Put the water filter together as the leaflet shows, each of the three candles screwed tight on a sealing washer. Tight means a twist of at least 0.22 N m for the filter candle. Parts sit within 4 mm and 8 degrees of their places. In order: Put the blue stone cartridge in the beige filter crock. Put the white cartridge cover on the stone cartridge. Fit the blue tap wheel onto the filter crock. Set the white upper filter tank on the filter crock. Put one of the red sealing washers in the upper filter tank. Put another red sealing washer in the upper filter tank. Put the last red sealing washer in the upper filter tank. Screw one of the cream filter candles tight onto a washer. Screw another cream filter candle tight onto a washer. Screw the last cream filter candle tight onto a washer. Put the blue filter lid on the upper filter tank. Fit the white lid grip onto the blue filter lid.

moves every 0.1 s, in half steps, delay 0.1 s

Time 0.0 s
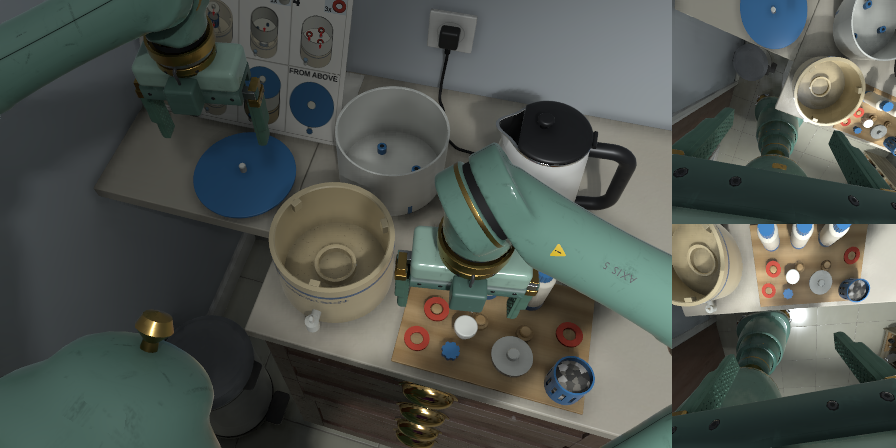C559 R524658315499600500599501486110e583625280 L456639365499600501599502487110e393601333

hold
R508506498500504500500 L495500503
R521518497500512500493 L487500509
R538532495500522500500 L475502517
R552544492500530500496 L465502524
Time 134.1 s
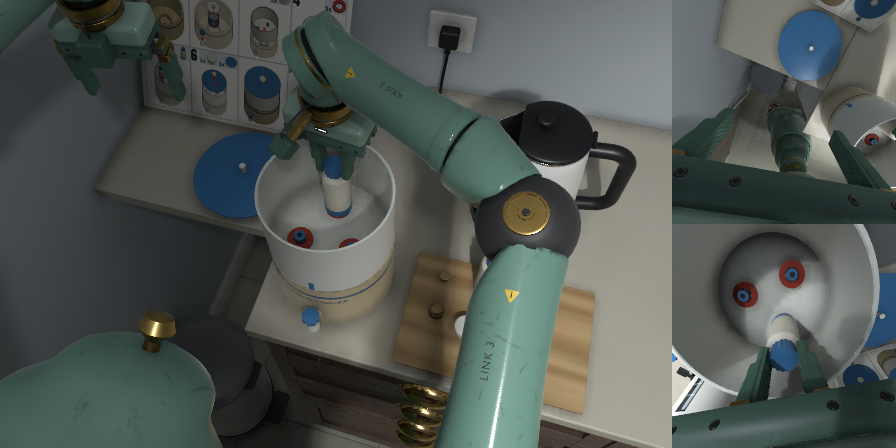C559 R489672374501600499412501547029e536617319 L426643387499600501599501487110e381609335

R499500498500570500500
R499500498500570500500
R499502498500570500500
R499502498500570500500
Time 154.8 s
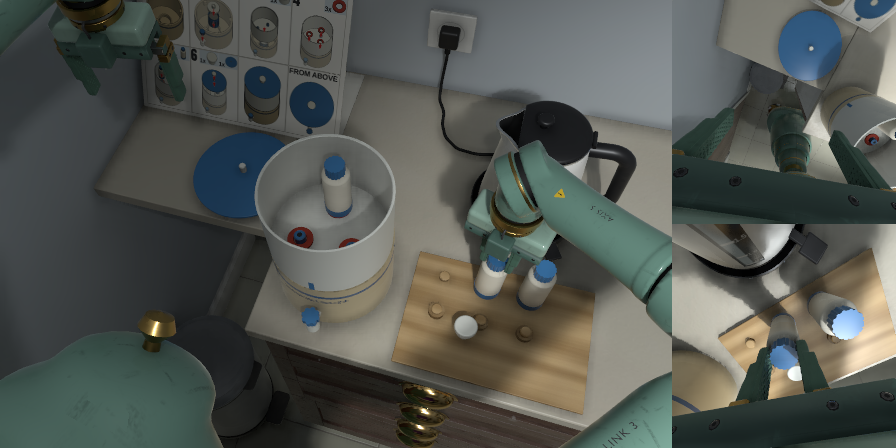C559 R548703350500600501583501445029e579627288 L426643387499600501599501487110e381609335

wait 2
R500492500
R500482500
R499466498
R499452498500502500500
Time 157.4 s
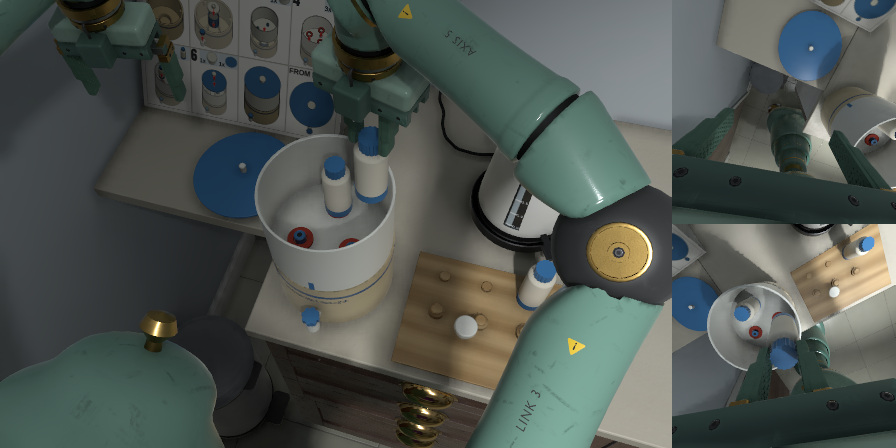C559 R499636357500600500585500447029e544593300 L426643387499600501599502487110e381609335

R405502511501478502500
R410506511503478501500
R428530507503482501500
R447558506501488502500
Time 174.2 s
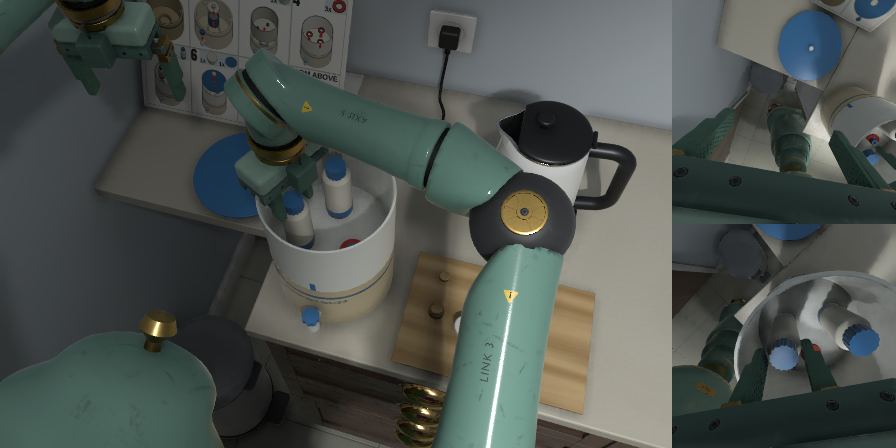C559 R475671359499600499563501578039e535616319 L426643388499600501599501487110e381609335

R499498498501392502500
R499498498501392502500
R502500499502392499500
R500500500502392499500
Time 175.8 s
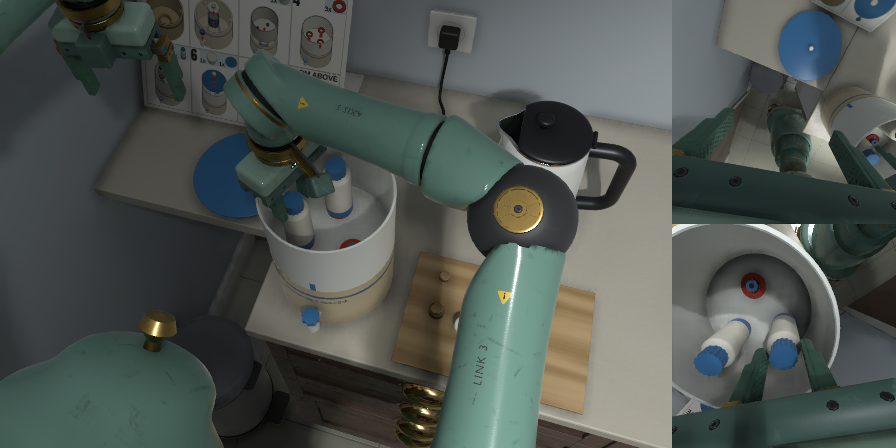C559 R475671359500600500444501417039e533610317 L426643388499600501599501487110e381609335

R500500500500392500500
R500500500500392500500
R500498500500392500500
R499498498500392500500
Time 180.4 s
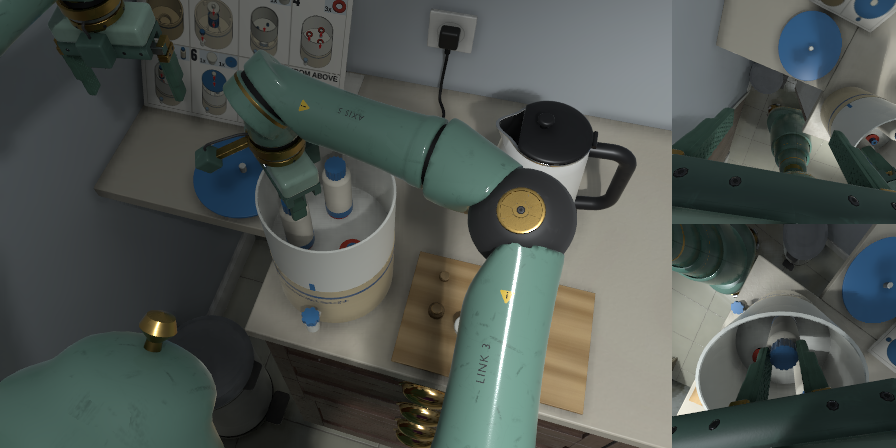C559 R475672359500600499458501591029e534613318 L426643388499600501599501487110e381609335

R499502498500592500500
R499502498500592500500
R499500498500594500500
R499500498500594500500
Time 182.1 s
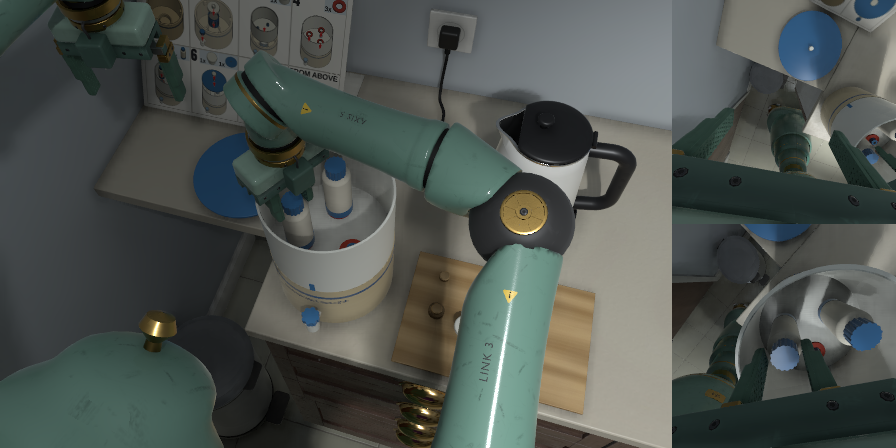C559 R475672359499600499573501568039e535616319 L426643387499600501599501487110e381609335

R500498500500392500500
R499498498500390500500
R500498500500390500500
R500498500500392500500
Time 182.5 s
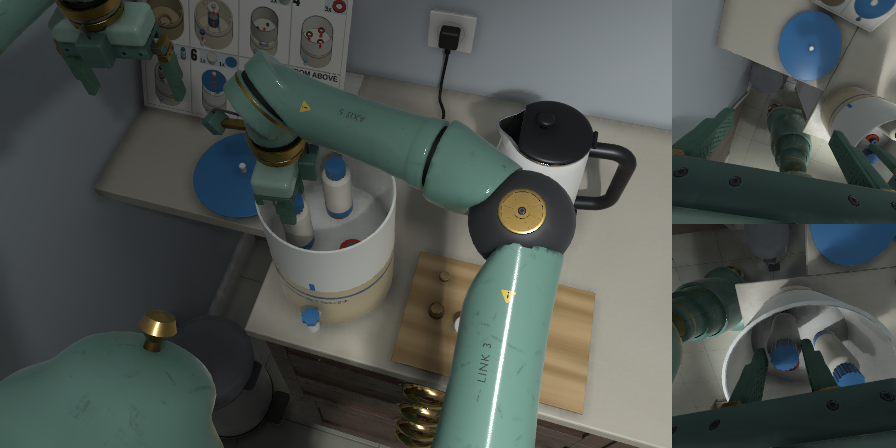C559 R475672359500600499506501600039e534614318 L426643388499600501599501487110e381609335

R499500498501392502500
R499500498501392502500
R500498500500392500500
R499498498502390499500
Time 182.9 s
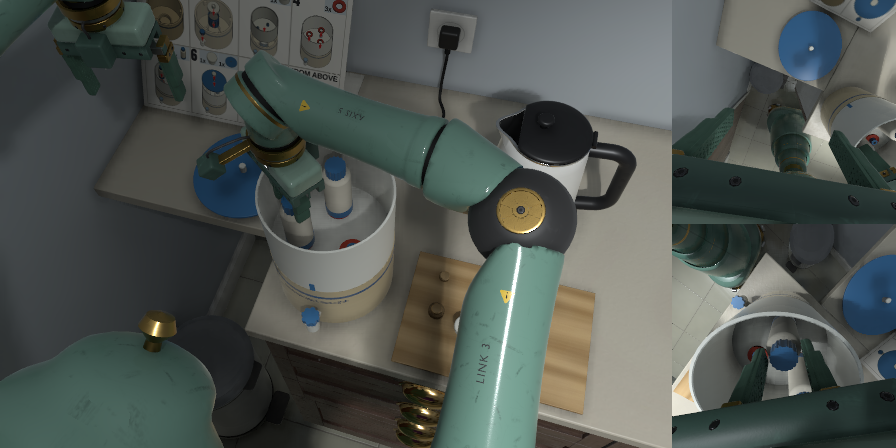C559 R475672359500600499432501573039e534613318 L426643387499600501599501487110e381609335

R499498498502390499500
R502500499500392500500
R500500500500392500500
R500500500500392500500
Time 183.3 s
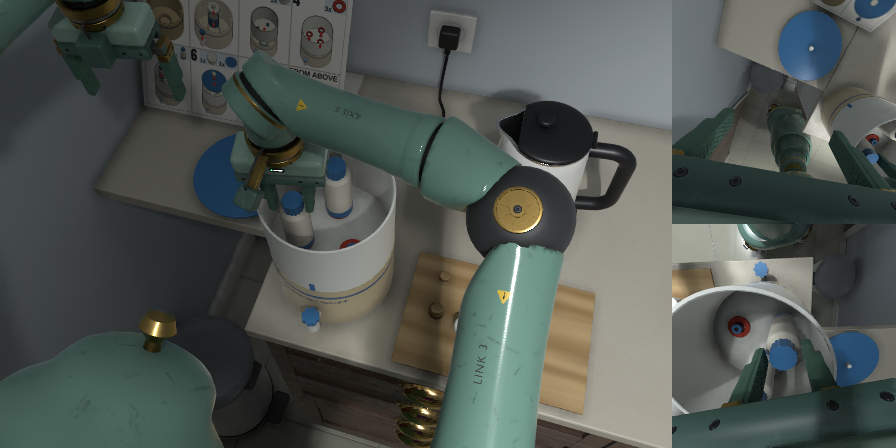C559 R474672359501600500400501501039e533612317 L426643387499600501599501487110e381609335

R499498498500392500500
R501498497500390500500
R502500499500390500500
R500500500500392500500
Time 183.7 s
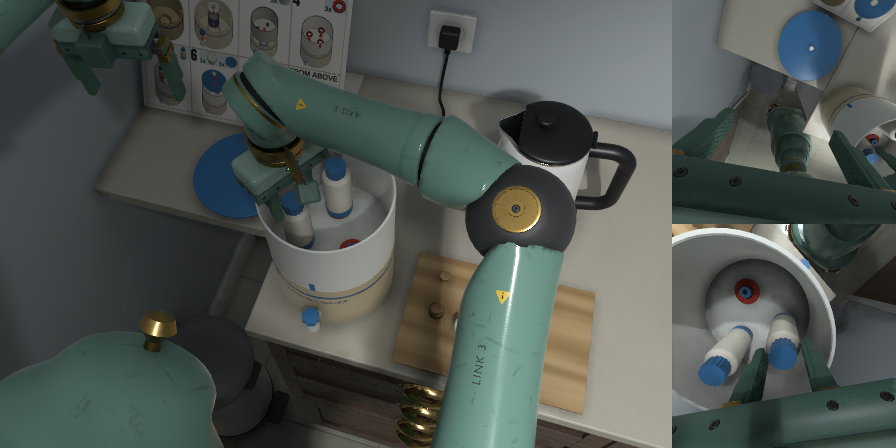C559 R474672359501600500431501428039e533611317 L426643387499600501599501487110e381609335

R499498498500392500500
R501498497500392500500
R501500497500390500500
R499500498500390500500
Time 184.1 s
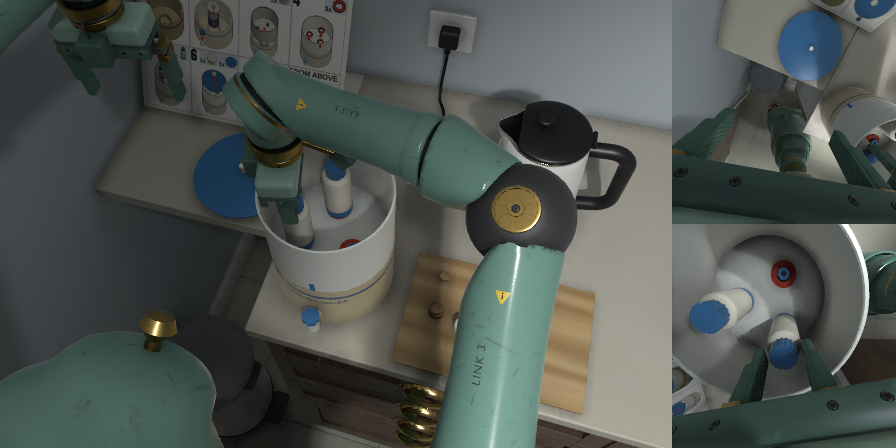C559 R474672359500600501505501400039e533610316 L426643388499600501599501487110e381609335

R499500498500392500500
R500500500500412500500
R500498500500454500500
hold
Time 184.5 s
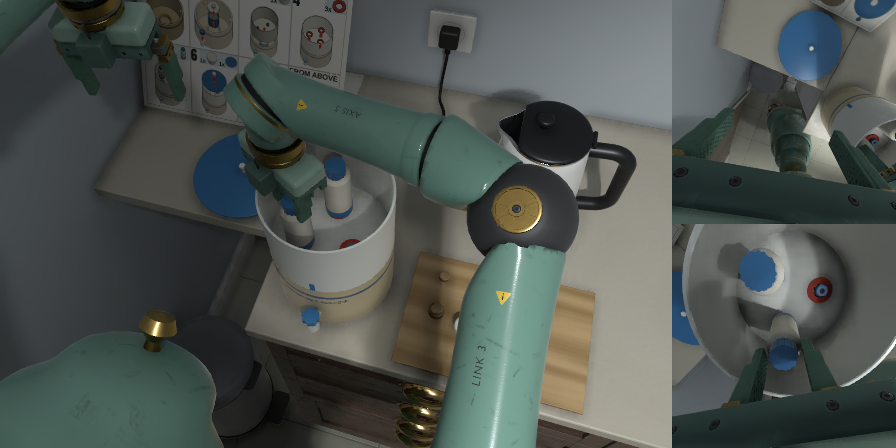C559 R475672359500600501572501431039e533609316 L426643388499600501599501487110e381609335

hold
R501500497500500500461
hold
hold
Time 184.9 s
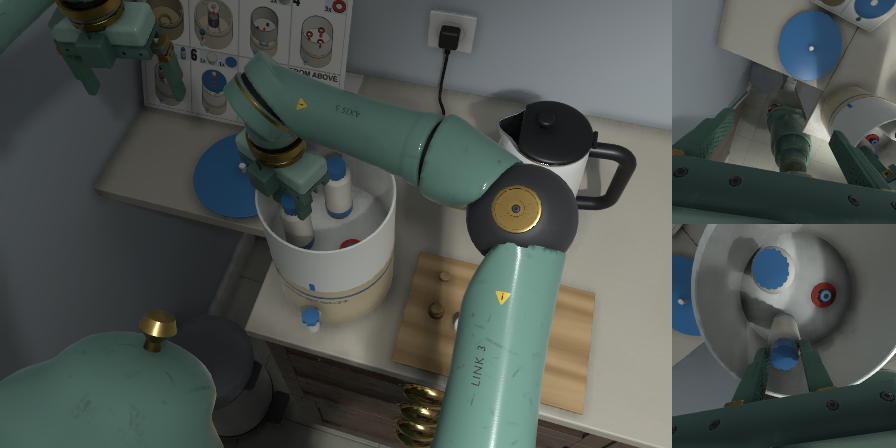C559 R475672359499600501576501435029e533609316 L426643387499600501599501487110e381609335

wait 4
R499500498500502500500
R499500498500518500500
R499500498500538500500
R500502500500548500500
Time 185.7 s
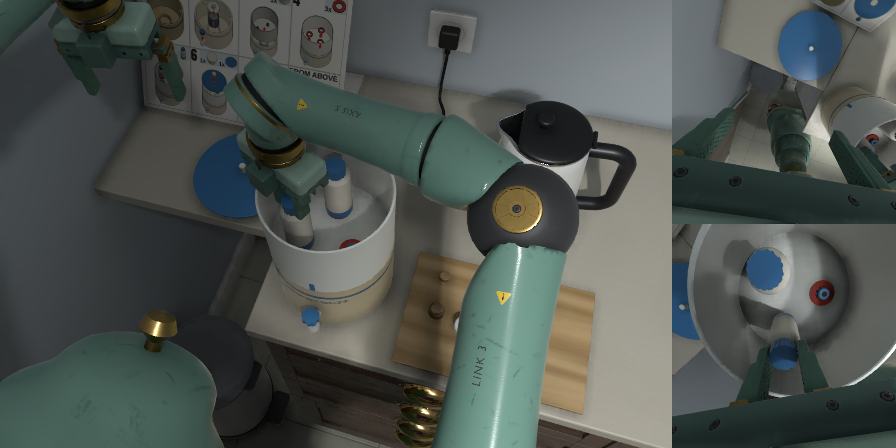C559 R475672359500600501570501429029e533609316 L426643388499600501599501487110e381609335

R500502500500548500500
R501500497500548500500
R501500497498548501500
R499502498498548501500
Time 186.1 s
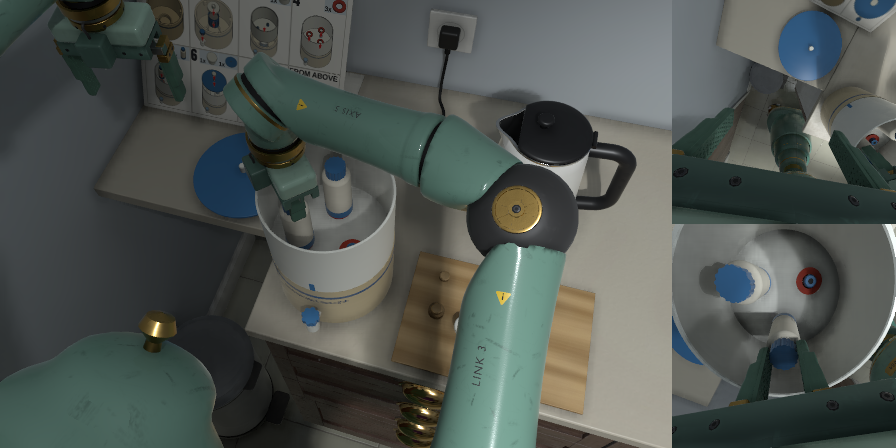C559 R474672359500600501540501408029e533610316 L426643388499600501599501487110e381609335

R500502500500550500500
R500500500500550500500
R499500498500548500500
R501502497500548500500
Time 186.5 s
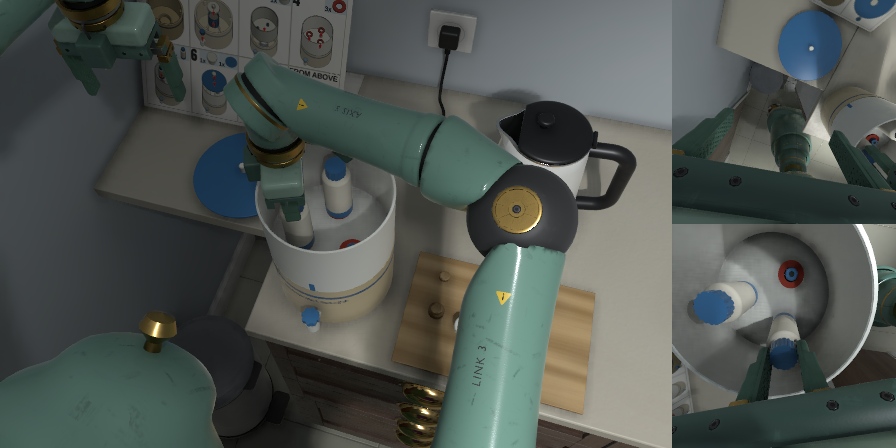C559 R474672359500600501504501400029e533610316 L426643387499600501599501487110e381609335

R501502497500548500500
R501500497500548500500
R501500497500548500500
R499502498500548500500
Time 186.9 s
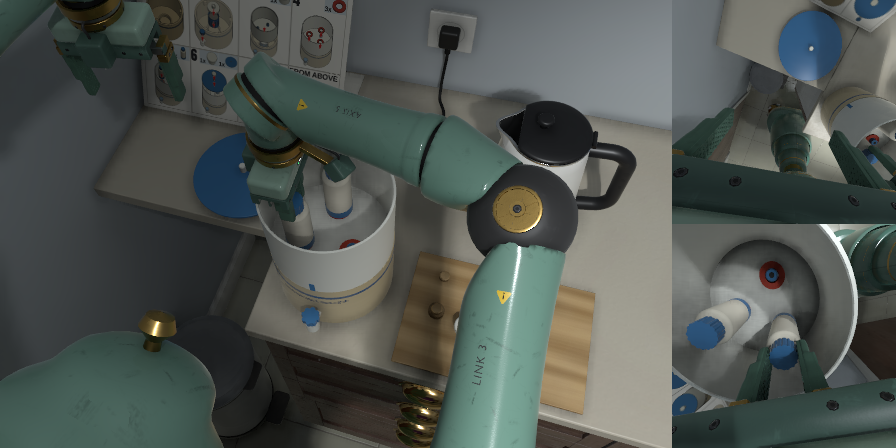C559 R474672359500600501469501405029e533610316 L426643388499600501599501487110e381609335

R499502498500548500500
R499500498500548500500
R501500497500548500500
R501500497500548500500
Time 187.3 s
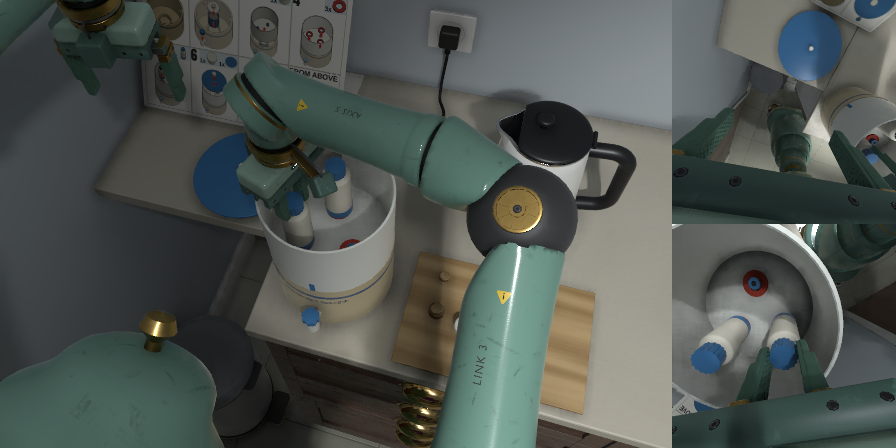C559 R474672359501600501437501422029e533611317 L426643388499600501599501487110e381609335

R501502497500548500500
R499502498500548500500
R499500498500548500500
R499500498500548500500
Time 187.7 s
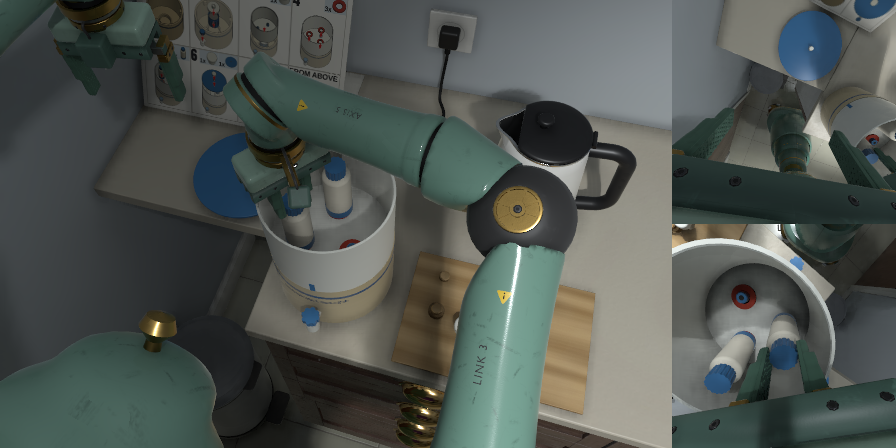C559 R474672359501600500413501450029e533611317 L426643387499600501599501487110e381609335

R499500498500548500500
R499502498500548500500
R499500498500548500500
R499500498500548500500
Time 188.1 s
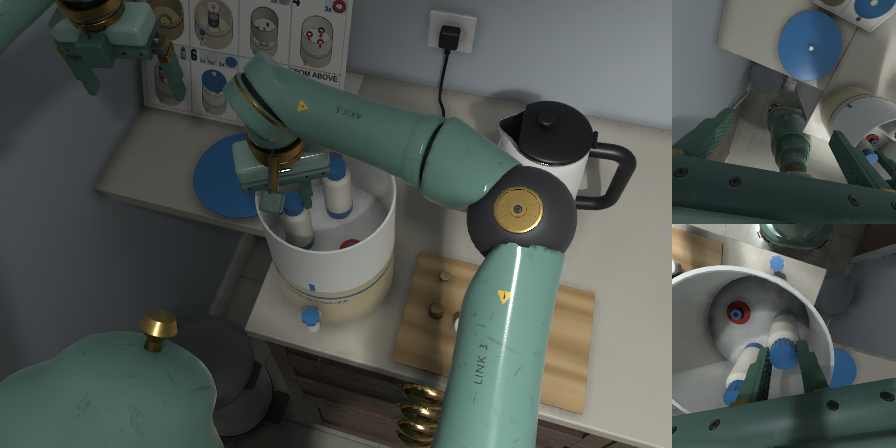C559 R474672359501600500401501484029e533611317 L426643387499600501599501487110e381609335

R499500498500548500500
R499502498500548500500
R499502498500548500500
R499500498500548500500
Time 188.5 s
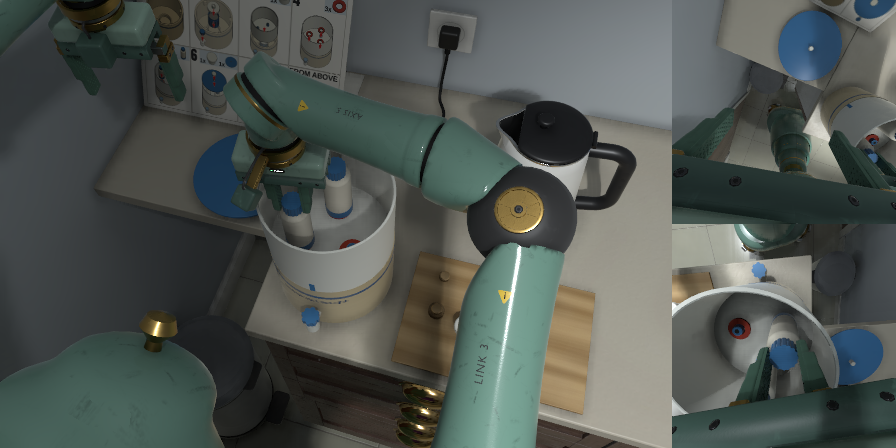C559 R475672359501600500402501520029e533612317 L426643387499600501599502487110e381609335

R499500498500548500500
R499502498500538500500
R499502498500524500500
R499500498500518500500
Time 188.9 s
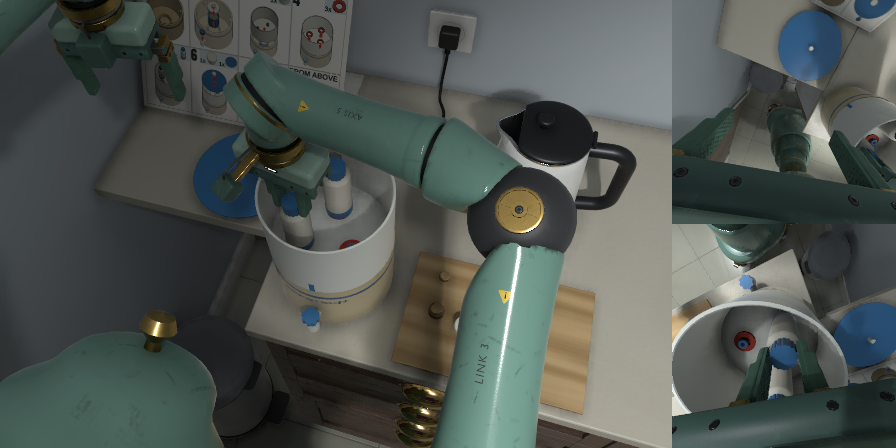C559 R475672359501600499412501548029e534612317 L426643387499600501599501487110e381609335

R500498500500494500500
hold
hold
hold
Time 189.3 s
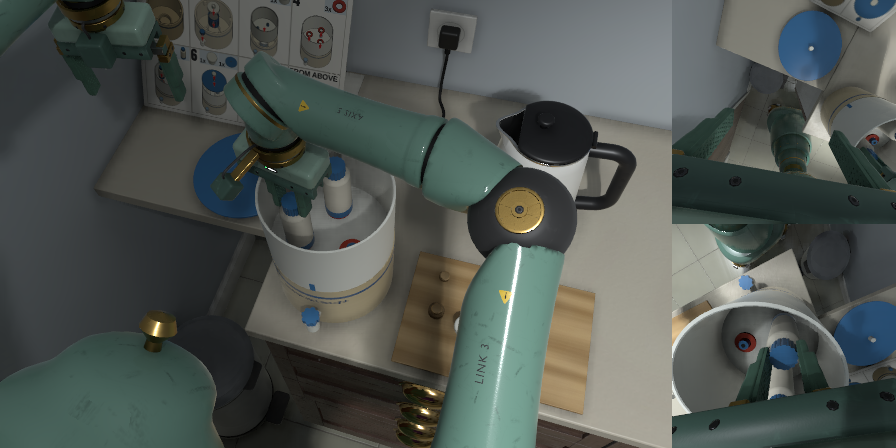C559 R475672360501600499412501548029e534612317 L426643387499600501599501487110e381609335

hold
R499500498500500500500
R499502498500504500500
R499504498500510500500
R499504498500512500500
R499504498500512500500
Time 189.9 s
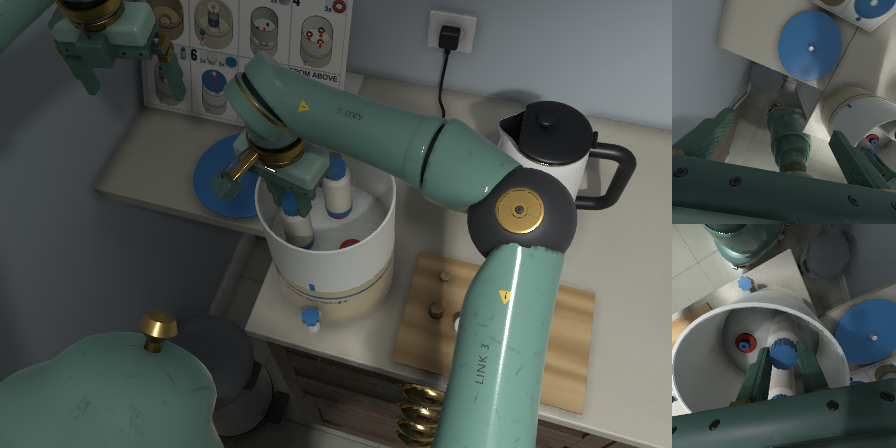C559 R475672360501600499414501551029e534612317 L426643387499600501599502487110e381609335

R499504498500512500500
R499504498500512500500
R499504498500514500500
hold
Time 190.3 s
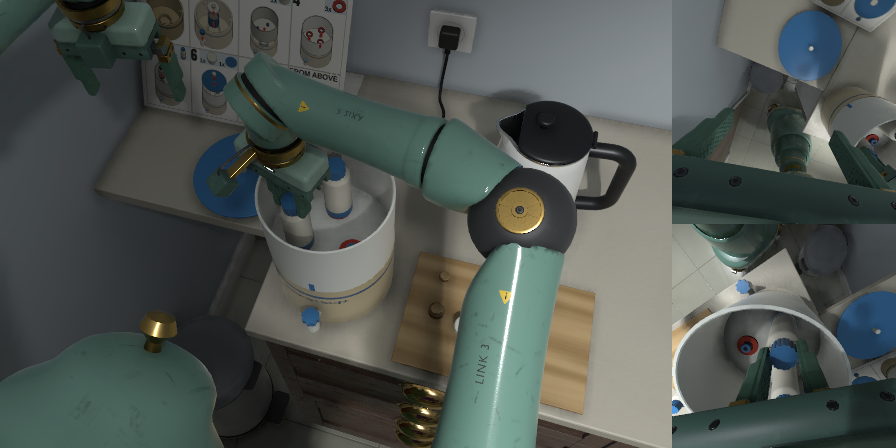C559 R475672359501600500418501557029e534613317 L426643387499600501599501487110e381609335

R499502498500506500500
hold
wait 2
R502504499500504500500
R502504499500508500500
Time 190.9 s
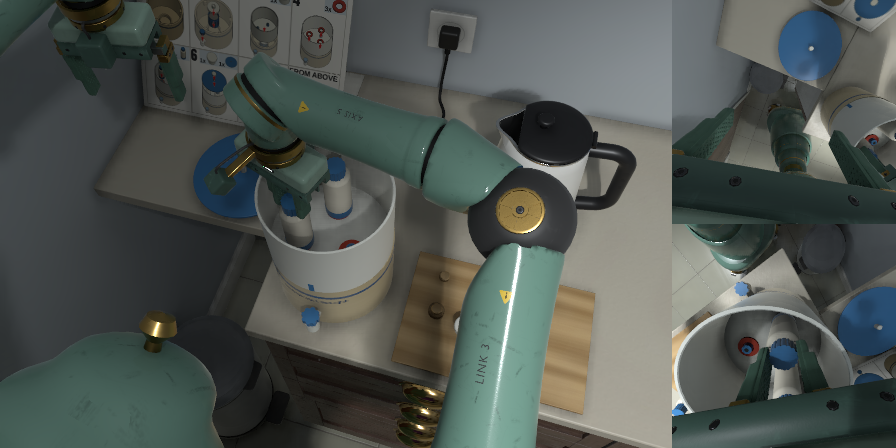C559 R475672359501600500420501560029e534613317 L426643387499600501599501487110e381609335

R500502500500512500500
R500502500500512500500
R499504498500512500500
R501504497500512500500
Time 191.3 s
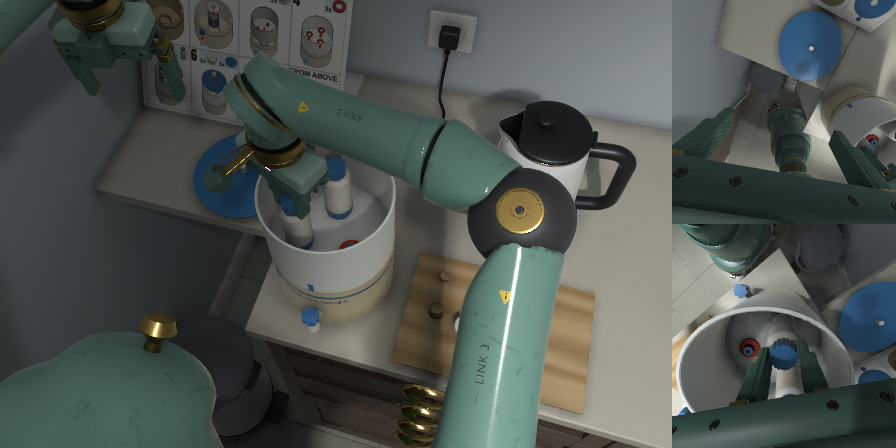C559 R475672360500600500423501564029e534613317 L426643387499600501599501487110e381609335

R501502497498512501500
R502502499497510499500
hold
R502502499500504500500
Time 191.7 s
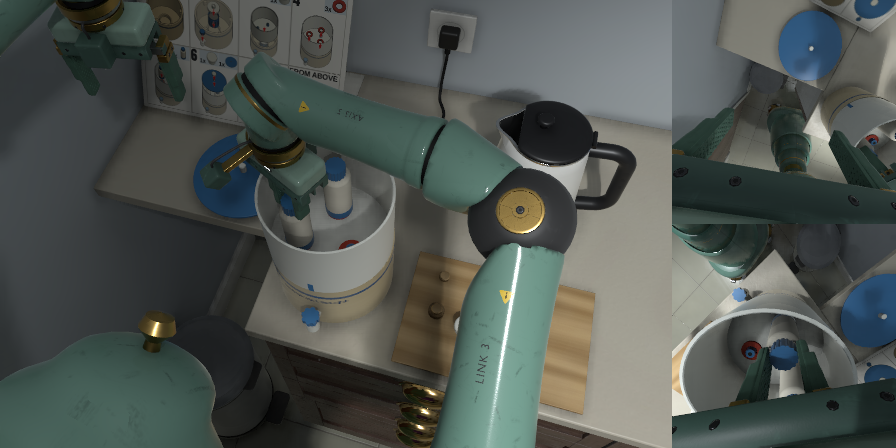C559 R475672359500600499428501569029e534613318 L426643387499600501599501487110e381609335

hold
hold
hold
R502502499500506500500
R502504499500510500500
